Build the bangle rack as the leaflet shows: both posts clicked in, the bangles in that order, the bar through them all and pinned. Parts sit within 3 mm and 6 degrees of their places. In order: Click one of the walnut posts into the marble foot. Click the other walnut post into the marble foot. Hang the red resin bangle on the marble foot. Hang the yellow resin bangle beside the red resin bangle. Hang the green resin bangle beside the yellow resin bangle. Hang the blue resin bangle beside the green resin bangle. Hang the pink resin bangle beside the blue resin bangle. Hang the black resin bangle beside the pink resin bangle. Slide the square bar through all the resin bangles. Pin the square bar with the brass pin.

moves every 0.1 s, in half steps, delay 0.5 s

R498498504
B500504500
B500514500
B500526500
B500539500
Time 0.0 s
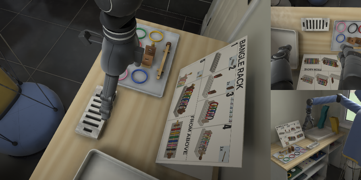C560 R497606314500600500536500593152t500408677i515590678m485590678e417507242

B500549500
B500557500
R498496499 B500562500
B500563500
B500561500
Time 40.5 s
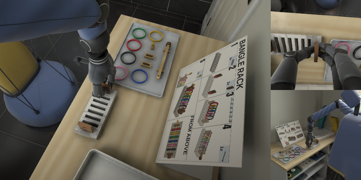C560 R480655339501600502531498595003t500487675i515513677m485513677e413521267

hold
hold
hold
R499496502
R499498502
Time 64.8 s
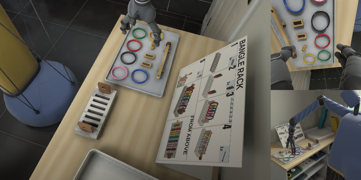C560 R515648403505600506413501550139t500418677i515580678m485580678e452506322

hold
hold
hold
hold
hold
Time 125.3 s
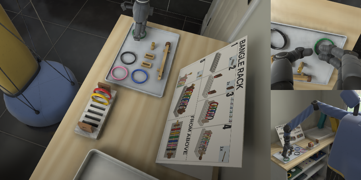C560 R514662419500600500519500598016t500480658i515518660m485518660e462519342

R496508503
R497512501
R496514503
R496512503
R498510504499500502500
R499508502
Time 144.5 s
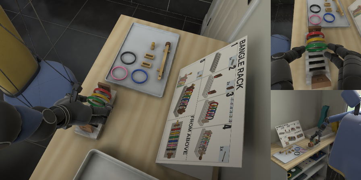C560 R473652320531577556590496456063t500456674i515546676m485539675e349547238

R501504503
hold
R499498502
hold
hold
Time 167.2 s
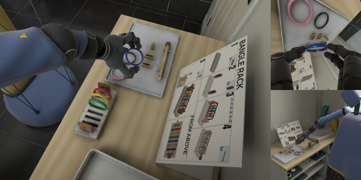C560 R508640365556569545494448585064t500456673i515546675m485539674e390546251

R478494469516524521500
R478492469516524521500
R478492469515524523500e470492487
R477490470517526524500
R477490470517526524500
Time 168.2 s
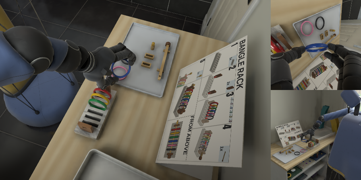C560 R496637348548576544551435556064t500456673i515546675m485539674e373543244

R479492470518524522500
R478492469518526522500
R476492468516526521500
R473492469515524523500
R474490471517524524500
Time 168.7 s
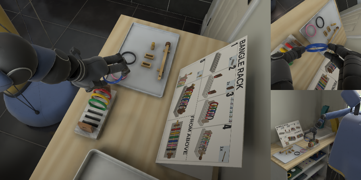C560 R488635339542578545577442528064t500456673i515546675m485539674e365542241

R476490472518526522500
R475492470516526521500e465494494
R474492467516526521500
R476492468516524521500
R476496468518524522500
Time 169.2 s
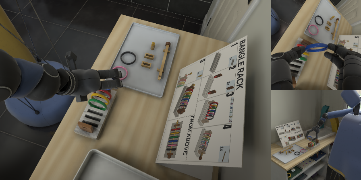C560 R482634330537579549591457500064t500456673i515546675m485539674e356542239

R477498470516524521500
R478512473514524521500
R482526478512520517500
R488538487508510511500
R495544497
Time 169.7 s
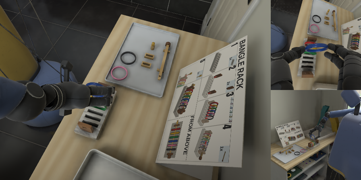C560 R475632321534578553594478472064t500456673i515546675m485539674e346542237

R498546504e508514502
R501544503
R499540502
R497536501
R497526501
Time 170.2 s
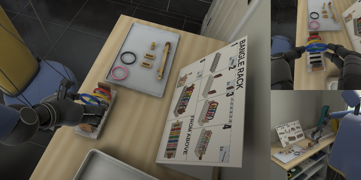C560 R471639315531576556590496456064t500456673i515546675m485539674e341545237

R499514502
R498504504498502499500
R498500504
hold
hold
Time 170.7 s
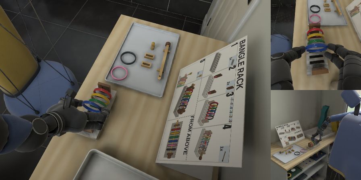C560 R471650315531576557590496456064t500456673i515546675m485539674e343549237

hold
R500498504
R502500505500498500500
R504502506
R505504507
R504506506
R503508504
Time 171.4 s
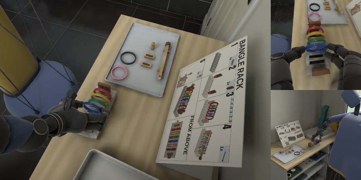C560 R471652315532577556589496455064t500456673i515546675m485539674e343550237

R499510502
R499508502e509498500
R499506502
R501502503498500499500
R496502503
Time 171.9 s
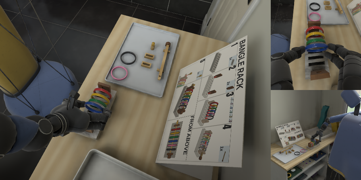C560 R472654316531577556590496456064t500456673i515546675m485539674e345551237

hold
hold
hold
hold
Rt500504500i500493499
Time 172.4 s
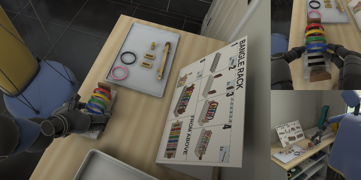C560 R472656316531577556590495456064t500456673i515546675m485539674e346551237

Rt500501500i500498500
Rt500499501i500501501m500501501
Rt500498503i500502503m500502504
Rt500498503i500502502m500503504
hold
Rt500497501i500503500m500506502
R501500503t500494500i500505500m500513501
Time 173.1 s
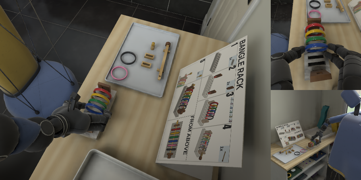C560 R472656316531577556590495456064t500456674i515546675m485539674e346551237

Rt500494500i500504500m500517501
Rt500495500m500518501
Rm500508500
Rm500500499
Rt500498500i500501501
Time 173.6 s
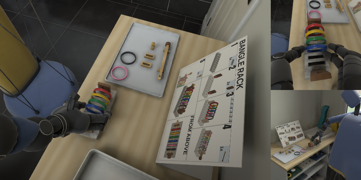C560 R472656315532577555590495456070t500452677i515549678m485539677e346551237

R496494503i500501500m500498500
R497492501
R499490502
R499488502
R499482502
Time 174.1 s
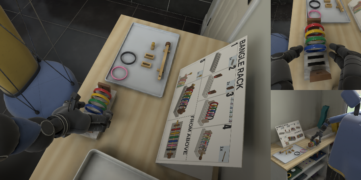C560 R472656316531577556590495456085t500447677i515552678m485556678e346551237

R499476502
R500472504
R500472504
R501476503
R501484503
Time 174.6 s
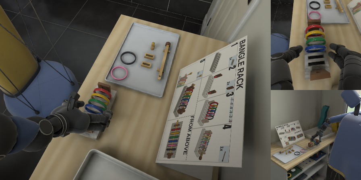C560 R472655315531577556590495456086t500445677i515553678m485554678e346550237

R499492502
hold
hold
hold
R498490504
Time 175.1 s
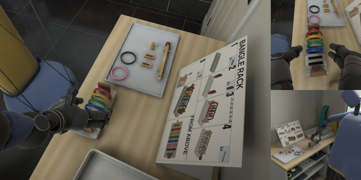C560 R472648316532577556590495456086t500445677i515553678m485554678e344548237

R498482504
R498466504
R498452504500498500500t500501500i500499500
R503446508497488496500t500504500i500497500m500497500
R509450513496478494500t500503500e523476503
R511466519495470493500
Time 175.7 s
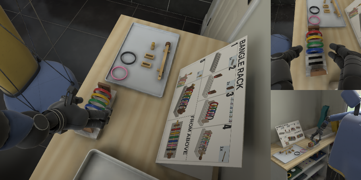C560 R472648316531577556590495456086t500445677i515553678m485554678e344548237

R512482521494466490500t500502500i500498500m500497500
R512494524494464490500t500503500i500498500m500498500
R513496522494464490500i500497500m500497500
R513498522492464489500t500502500
R513500522493464487500t500505500i500495500m500495500e554482513
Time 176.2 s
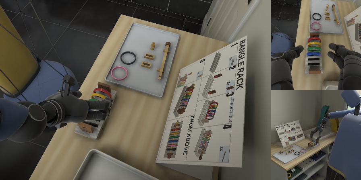C560 R472637317529577557593492464082t500448677i515551678m485552678e345544237

R511502523492464489500t500501500i500499500m500499500
R512502521492464489500t500504500i500497500m500497500
R511502523494464490500t500501496i500498496m500497496
R511502523494464490500t500502500i500498500m500498500
R513500522492466489500t500501495i500498495m500498495
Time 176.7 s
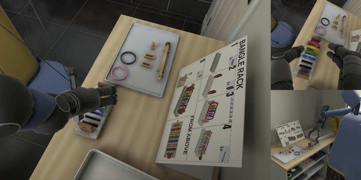C560 R476635323516578560598480499075t500451677i515548678m485549678e358541239

R512500521492464489500t500501500i500499500m500499500
R512500521493464487500t500504499i500497499m500497499e556476526
R512502524492464489500t500503494i500496492m500496492
R511500523492464489500t500502497i500500499m500500499
R511500523492466489500t500502499i500499500m500499500
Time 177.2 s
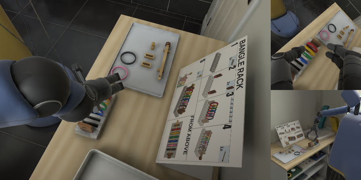C560 R479636327505580559591472530067t500454675i515544676m485544676e373536243

R511500523492466489500t500501496i500498494m500498494
R511500523492464489500t500502493i500496493m500496493e553474533
R512500524493464487500t500502493i500498493m500498493
R512500524495464488500t500502495i500497493m500497493
R512498524494464490500t500501497
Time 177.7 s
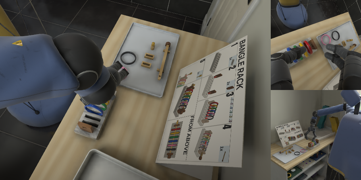C560 R483637333494585553571466562060t500458670i515541671m485541672e387530250

R511502523492464489500t500501497i500496496m500496496e550472539
R510502525492464489500t500501497
R510500525492464489500t500503498i500497500m500497500
R511502523492466489500t500504499
R511502523493464487500t500504500i500497500m500497500
